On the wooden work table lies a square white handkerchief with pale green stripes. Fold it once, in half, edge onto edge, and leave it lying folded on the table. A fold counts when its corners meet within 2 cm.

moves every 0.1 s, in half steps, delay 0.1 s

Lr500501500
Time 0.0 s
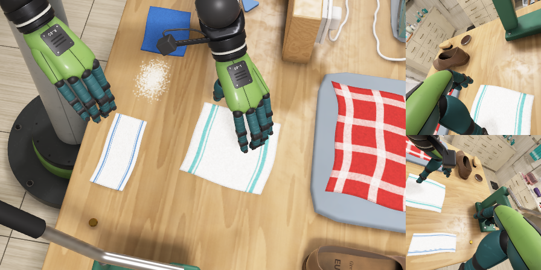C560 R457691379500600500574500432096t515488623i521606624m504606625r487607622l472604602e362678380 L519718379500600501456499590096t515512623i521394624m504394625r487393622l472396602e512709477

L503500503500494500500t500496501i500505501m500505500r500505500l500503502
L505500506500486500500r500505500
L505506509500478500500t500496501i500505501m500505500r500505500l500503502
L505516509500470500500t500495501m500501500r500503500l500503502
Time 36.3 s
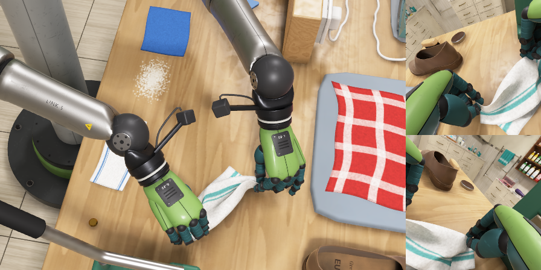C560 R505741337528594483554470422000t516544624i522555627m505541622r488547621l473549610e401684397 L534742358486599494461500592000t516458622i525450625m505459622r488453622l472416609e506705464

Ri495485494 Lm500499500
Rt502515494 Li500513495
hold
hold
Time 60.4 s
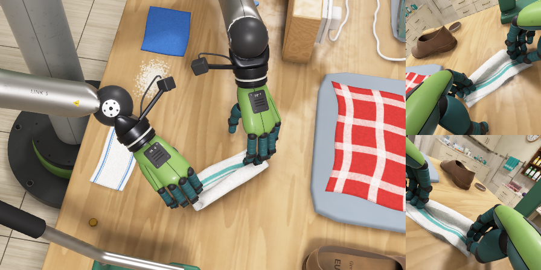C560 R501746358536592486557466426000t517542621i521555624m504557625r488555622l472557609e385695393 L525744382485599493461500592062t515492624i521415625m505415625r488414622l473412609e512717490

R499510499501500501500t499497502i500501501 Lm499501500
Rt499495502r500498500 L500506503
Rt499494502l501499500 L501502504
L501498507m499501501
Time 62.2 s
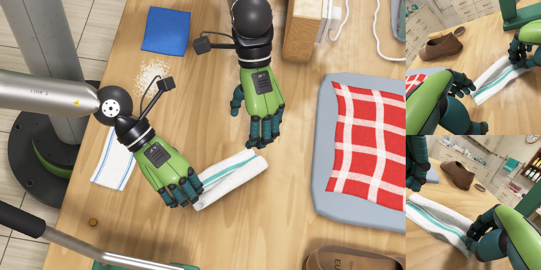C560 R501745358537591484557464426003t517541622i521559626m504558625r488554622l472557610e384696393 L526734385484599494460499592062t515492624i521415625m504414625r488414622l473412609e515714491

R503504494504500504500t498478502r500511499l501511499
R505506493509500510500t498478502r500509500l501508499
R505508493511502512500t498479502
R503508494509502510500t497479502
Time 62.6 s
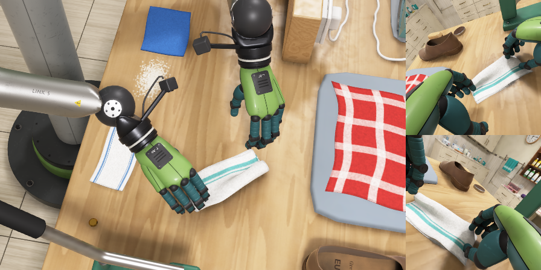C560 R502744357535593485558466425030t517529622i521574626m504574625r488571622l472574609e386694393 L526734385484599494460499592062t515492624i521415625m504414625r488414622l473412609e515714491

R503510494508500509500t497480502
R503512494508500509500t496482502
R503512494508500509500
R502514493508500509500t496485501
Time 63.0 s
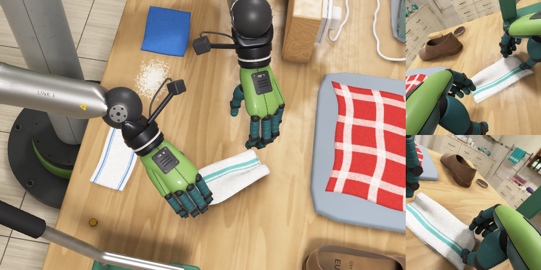C560 R503744356529595492559475423039t516520624i521574626m504574625r488574622l472576609e391690393 L526734385484599494460499592062t515492624i521415625m504414625r488414622l473412609e515714491

R502514493508500509500
R502514493508502509500
R502514493508502509500t498502500i500497500m500498500r500495500l500495500
R503514494507500507500t499511498i500494499m500497499r500494500l500494500
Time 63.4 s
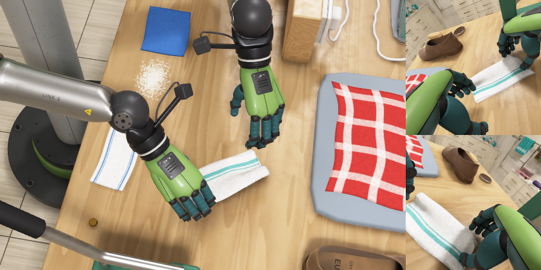C560 R504744355523597499560485422045t516514625i521574626m504574625r488574622l472576609e395687395 L526734385484599494460499592062t515492624i521415625m504414625r488414622l473412609e515714491

R503512494505500506500t500518497i500492498m500496499
Rt500518497i500493498m500496499r500497500l500497500e510492505
Rt500507499i500497500r500497500l500497500
R499504499t499500501r500496500l500496500
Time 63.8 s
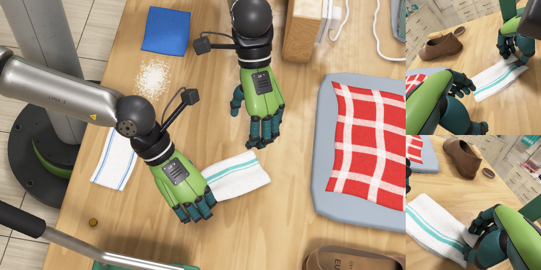C560 R505745354519598503561491421024t516529622i521566624m504570624r488568622l472570609e399686397 L526734385484599494460499592062t515492624i521415625m504414625r488414622l473412609e515714491

Rt499496502m500498501r500496500l501496500
Rt499496501r500497500
R499502499499500499500t499495501i500501500m500500501r500499500l500499500
R500498497494500497500t499489501i500507501m500506500r500507500l499507501
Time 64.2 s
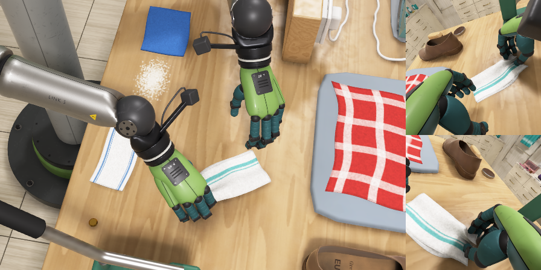C560 R505745354519598503561490421022t516530623i521566625m504567625r488563622l473565609e399685396 L526734385484599494460499592062t515492624i521415625m504414625r488414622l473412609e515714491

R502490496490500495500t499482502i500515501m500514500r500515500l499518501
R501480499489500494500t499481501i500517500m500516500r500520500l499520500 L500498500
R500470500490500495500t499486500i500512500r500515500l501514499 L500492500
R500458500t500494500 L500484503
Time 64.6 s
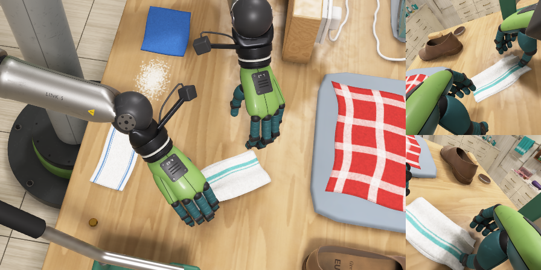C560 R505742353523597496560483422056t515511625i521582625m504582625r487581622l471585610e397685395 L526734385484599494460499592062t515492624i521415625m504414625r488414622l473412609e515714491

R497446503499500499500 L501476507
R495434510 L502464511
R494430514e483464478 L502456514
R492432518 L502450517
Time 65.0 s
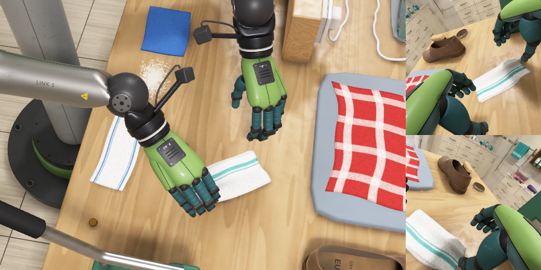C560 R504729354524597494560481422063t515508625i521585626m504585625r487586622l472588610e393681391 L526727387484599494460499592062t515492624i521415625m504414625r488414622l473412609e517712491

R489442521 L502452517
R488458519 L502458517
R492474515 L501470513
R495488507 L501484507
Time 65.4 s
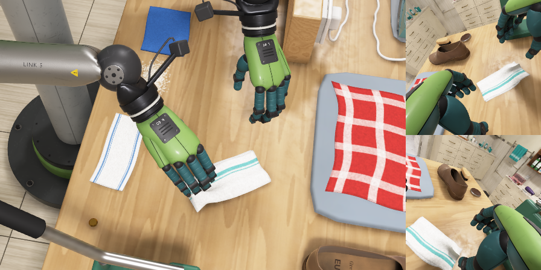C560 R502718358524597495560481422062t515508625i521585626m504585625r487586622l472588610e390676388 L526718391485599494460499592062t515492624i521415625m504414625r488414622l473412609e519709492

hold
hold
R505506509501494504500t500499500i500502500m500502500r500502500l500502499 L503508489501510501500
R511516517505490509500t500493500i500507500m500508500r500507500l500506498 L507518478504520502500
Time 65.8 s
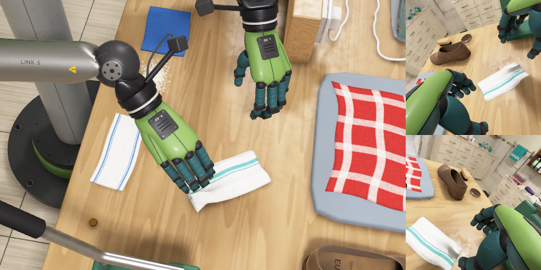C560 R502717359523597495560481422063t515508625i521585626m504585625r487586622l472588610e389675387 L527717391484599495461499592062t515492624i521415625m504414625r488414622l473412609e520708492

R516530523509486510500t500488500i500513500m500513500r500513499l500508497 L511532468506528503500
R517542525512482513500t500484499i500516499m500516500r500515499l500511495 L513544461506532503500
R517552528512482513500t500487498i500512498m500513499r500510500l499512494 L514556460504534502500
R517558528512484513500i500506499m500508500r500506500 L513562461504534502500
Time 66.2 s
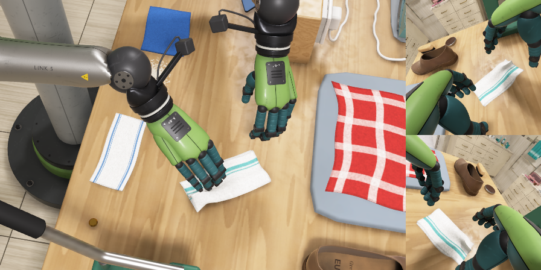C560 R505725365514599504570493429094t515493624i521602625m504601626r487601621l473596606e394676390 L529725384482598503483494598062t515492624i521415625m504414625r488414622l473412609e519706485

R515558522509486510500i500503499r500504500 L510560466503528503500
R513552518507488507500i500501500r500503500 L508556473503522503500
R507544513505492506500 L506546483501514501500
R505532509504496504500e515506513 L503534489500508500500
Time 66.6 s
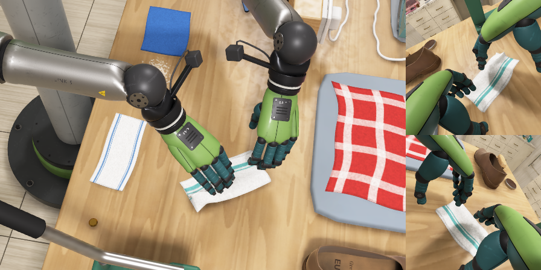C560 R508737370506599512577503437096t515488623i521606624m504607626r487607622l472603603e401681396 L531737378480598509503491600062t515492624i521415625m504414625r488414622l473412609e516704476

R500526503e507504507 L502526496
R499520499 L500522497
R493516493 L500516500
R491510490 L500510500
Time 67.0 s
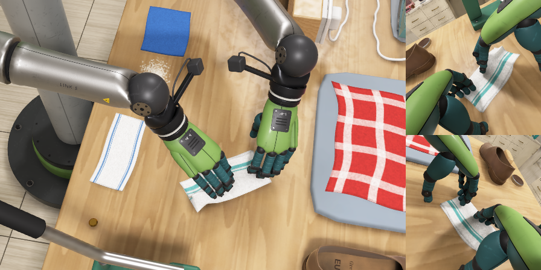C560 R507743370505599514578505437096t515488623i521606624m504607626r487607622l472603603e403682398 L531743377481598510505491599062t515492624i521415625m504414625r488414622l473412609e514704473

R488504487
R488502490
R488500490 Lm500500501
R488500490
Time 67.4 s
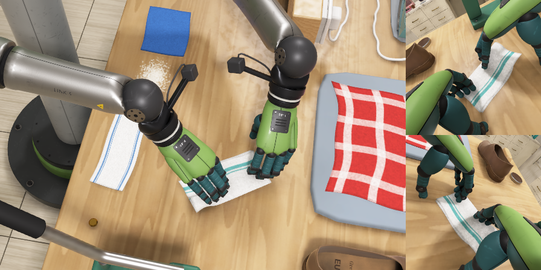C560 R505743368505599513578505437096t515488623i521606624m504607626r487607622l472603603e401683397 L531744377481598509505492600062t515492624i521415625m504415625r488414622l473412609e514705473

R488500490 Lm499500501
R490500493
R493500495
hold
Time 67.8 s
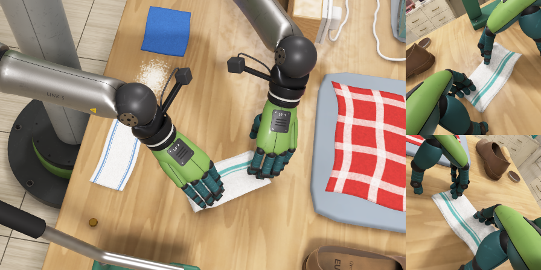C560 R502743366505599513578505437096t515488623i521606624m504607626r487607622l472603603e398684395 L531743377481598509505492600062t515492624i521415625m504415626r488414622l473412609e514705474

Lm500499500
hold
hold
hold
hold
Lm499499500
hold
hold
hold
hold
hold
hold
hold
Lm500499501
hold
Lr499500500
hold
hold
hold
Lr501500500
hold
Lm500499500
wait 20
Lm499499501
hold
hold
hold
hold
Lm500499500
hold
hold
hold
hold
hold
hold
hold
hold
hold
hold
hold
hold
hold
hold
R495502494
R491500490
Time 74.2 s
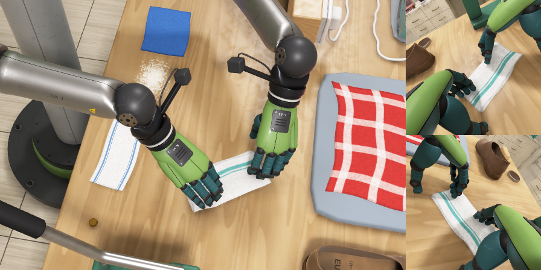C560 R502743366505599514578505437096t515488623i521606624m504607626r487607622l472603603e398684395 L531743377481598509505492600062t515492624i521415625m504414625r488414622l473412609e514705474

R488500487
R486500488
R486500488
R486500485
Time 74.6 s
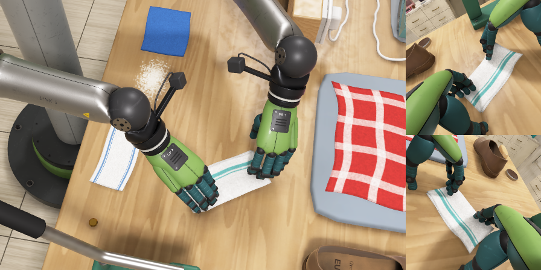C560 R500743363505599513578505437096t515488623i521606624m504607626r487607622l472603603e396684394 L531743377481598509505492600062t515492624i521415625m504414625r488414622l473412609e514705474

R488500487
R488502487
R485502487
R484500485
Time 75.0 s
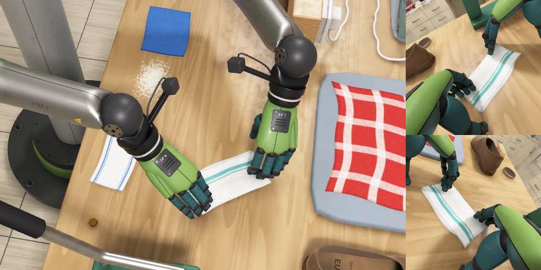C560 R497743360505599513578505437096t515488623i521606624m504607626r487607622l472603603e393684392 L531743377481598509505492600062t515492624i521415625m504414625r488414622l473412609e514705474

R484500488
R484500488
R482500489
R483498491e482494489
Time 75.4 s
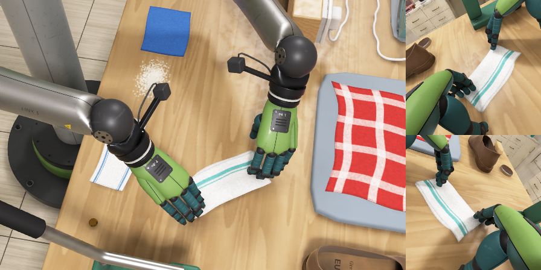C560 R493743357505599513578505437096t515488623i521606624m504607626r487607622l472603603e390685390 L531743377481598509505492600062t515492624i521415625m504414625r488414622l473412609e514705474

hold
hold
hold
R500500500
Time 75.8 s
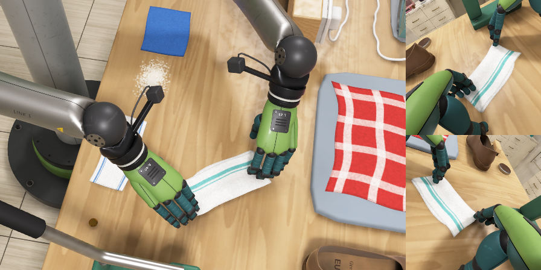C560 R491743356505599513578505437096t515488623i521606624m504607626r487607622l472603603e388684389 L531743377481598509505492600062t515492624i521415625m504414625r488414622l473412609e514705474

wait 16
Lm499499500
hold
hold
Lm500499500
hold
hold
hold
hold
hold
Lr499500500
hold
hold
R501502499494498505500 Lm500500501
R503502494488498508500
R505504493485500511500
R502506493487500512500
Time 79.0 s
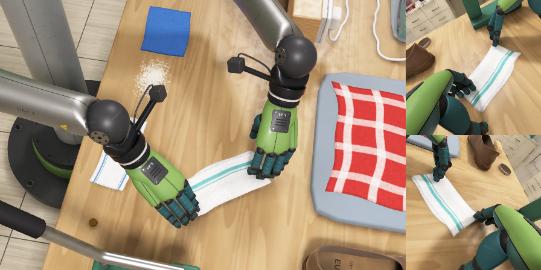C560 R491743356502600509578505438096t515488623i521606624m504607626r487607622l472603603e389683390 L531743377481598509505492600062t515492624i521415625m504414625r487414622l473412609e514705474

R503506494 Lr501500500
R503506494497500503500
R500504497
hold
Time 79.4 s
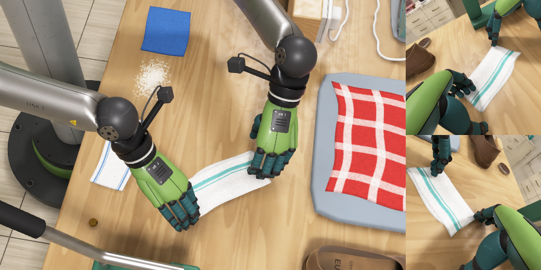C560 R491745354496600503578505437096t515488623i521606624m504607626r487607622l472603603e392682391 L531743377481598509505492600062t515492624i521415625m504415625r488414622l473412609e514705474

L499504501503502500500
Lm500499500
hold
hold
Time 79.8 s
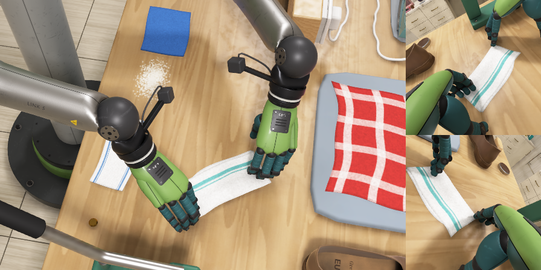C560 R491745354496600503578505437096t515488623i521606624m504607626r487607622l472603603e392682391 L531743377481598510506491599062t515492624i521415625m504414625r488414622l473412609e514704473

R500492500 L500498500
R500480500 L499488501500500500500
R499460501 L499470501
R494442505 L498452504m500501500
R491428511 L497434508
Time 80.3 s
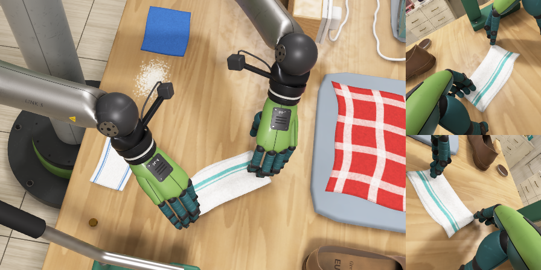C560 R491740354496600503578505438096t515488623i521606624m504607626r487607622l472603603e392680390 L531741377481598510505491599063t515492624i521415625m504414625r488414622l473412609e514704474

R491422519e478458479 L494424514
R489422524 L492424518
R489426526 L491428519
R490442525 L492440518
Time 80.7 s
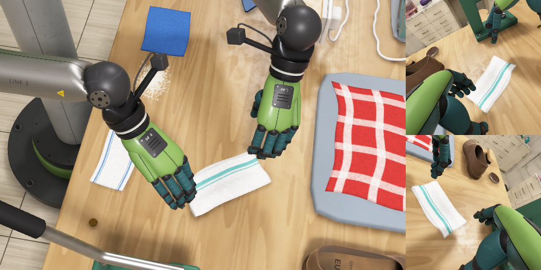C560 R489724358496600502578505437096t515488623i521606624m504607626r487607622l472603603e387672386 L530725380481598509505491599062t515492624i521415625m504414625r488414622l473412609e518700475

R493462522 L494458517
R495482513 L495478510
R498494504
hold
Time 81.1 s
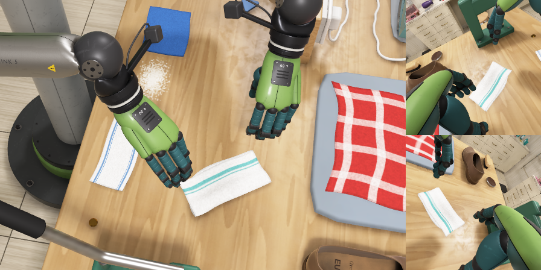C560 R488714362496600503578505437096t515488623i521606624m504607626r487607622l472603603e384668384 L529715383481598510505491599062t515492624i521415625m504414625r488414622l473412609e520698477

hold
hold
hold
hold
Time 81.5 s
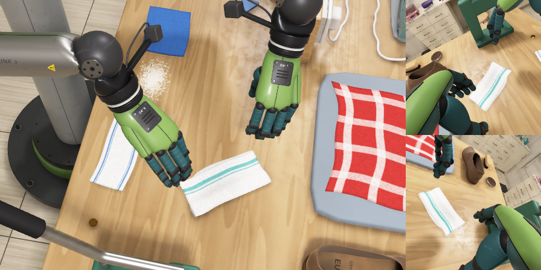C560 R488714362496600503578505437096t515488623i521606624m504607626r487607622l472603603e384668384 L529715383481598510506491599062t515492624i521415625m504414625r488414622l473412609e520698477

hold
hold
hold
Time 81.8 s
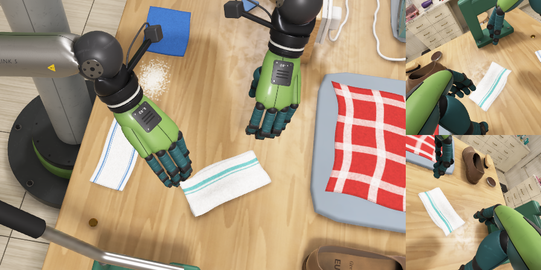C560 R488714362496600503578505437096t515488623i521606624m504607626r487607622l472603603e384668384 L529715383481598510506491599062t515492624i521415625m504414625r488414622l473412609e520698477

hold
hold
hold
hold
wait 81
done
